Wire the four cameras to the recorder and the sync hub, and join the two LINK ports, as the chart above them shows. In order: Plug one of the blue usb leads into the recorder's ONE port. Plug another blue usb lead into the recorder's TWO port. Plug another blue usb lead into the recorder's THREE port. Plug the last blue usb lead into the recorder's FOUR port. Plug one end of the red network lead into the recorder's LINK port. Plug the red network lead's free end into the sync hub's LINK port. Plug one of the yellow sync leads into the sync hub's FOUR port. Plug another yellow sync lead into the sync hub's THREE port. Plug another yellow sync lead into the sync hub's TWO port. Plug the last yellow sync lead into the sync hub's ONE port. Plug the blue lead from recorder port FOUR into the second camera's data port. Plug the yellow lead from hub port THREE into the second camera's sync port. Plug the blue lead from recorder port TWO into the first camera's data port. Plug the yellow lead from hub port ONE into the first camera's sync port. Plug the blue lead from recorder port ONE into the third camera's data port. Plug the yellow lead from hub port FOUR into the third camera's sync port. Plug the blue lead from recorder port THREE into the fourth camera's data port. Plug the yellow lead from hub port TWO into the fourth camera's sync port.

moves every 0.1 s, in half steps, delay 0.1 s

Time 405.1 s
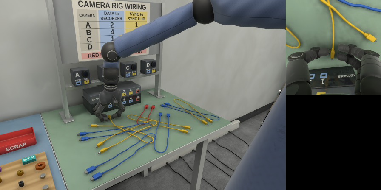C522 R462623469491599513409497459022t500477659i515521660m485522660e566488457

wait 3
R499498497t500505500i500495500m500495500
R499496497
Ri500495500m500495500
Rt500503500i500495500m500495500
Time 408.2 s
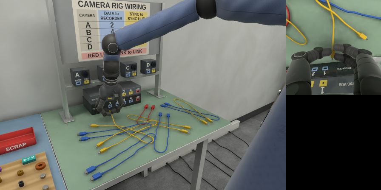C522 R463615467491599513409497459003t500485659i515508660m485512660e569483457

R503496488500496500500
R510498474500490500500e504498502
R503500469502476501500e506490501
R487500474502458501500
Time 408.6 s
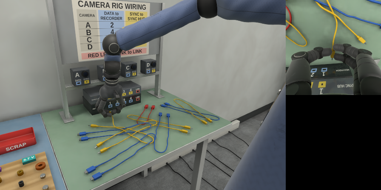C522 R464615463489599512413497451003t500485659i515508660m485512660e570481458

R474502486500444500500
R466504498500438500500
R463512503500442500500e468504488
R464516506500454500500e465508486
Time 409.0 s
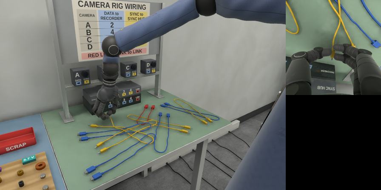C522 R457617462486599507441497419003t500485659i515508660m485512660e565480456

R473518505500470500500e470516488
R483522503499486502500e479524493
R492518503
hold
